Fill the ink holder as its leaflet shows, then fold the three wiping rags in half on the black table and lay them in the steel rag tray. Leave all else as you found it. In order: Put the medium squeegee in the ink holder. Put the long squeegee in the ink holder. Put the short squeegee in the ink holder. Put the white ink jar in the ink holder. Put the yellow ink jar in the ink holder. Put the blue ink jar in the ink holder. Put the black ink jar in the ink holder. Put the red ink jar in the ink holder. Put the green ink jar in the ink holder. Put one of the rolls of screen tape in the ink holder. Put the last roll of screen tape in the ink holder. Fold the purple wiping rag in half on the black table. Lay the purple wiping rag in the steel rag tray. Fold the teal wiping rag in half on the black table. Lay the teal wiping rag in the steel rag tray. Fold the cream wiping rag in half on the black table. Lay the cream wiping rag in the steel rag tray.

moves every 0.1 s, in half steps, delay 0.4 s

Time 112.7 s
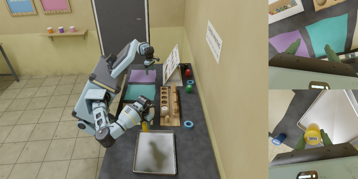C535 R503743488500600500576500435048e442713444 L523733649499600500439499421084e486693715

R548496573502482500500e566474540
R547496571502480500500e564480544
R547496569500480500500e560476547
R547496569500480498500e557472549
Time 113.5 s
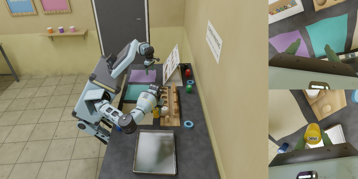C535 R524742520499600500592500461048e475707461 L523733649499600500439499421084e486693715

R541498565502482498500e542494561
R536498558502486500500
R528498545500488500500
R520498530500492498500
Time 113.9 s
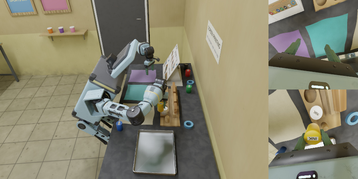C535 R534742535500600499597500475048e488704474 L523733649499600500439499421084e486693715

R512496517500496498500
R505496507
hold
hold
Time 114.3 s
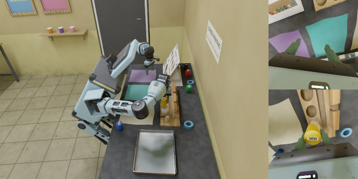C535 R542742547500600500599500485048e495703486 L523733649499600500439499421084e486693715

hold
R500500500 B500502500
B500507500
B500512500
B499516500
B499520500
